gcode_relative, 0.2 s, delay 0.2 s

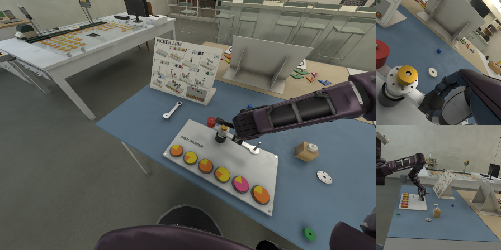R 439 -135 90, 1 0 -100, 87 -50 1, 22, tips 12 22 104, 20 56 105, 5 56 104, -8 36 47, -18 35 43. Base. Camera 123 13 513, 62 12 -77, 19 -98 0

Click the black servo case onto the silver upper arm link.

G91 G1 X0.6 Y-0.2 Z3.7 A0.0 B0.0 C0.0 S6.9
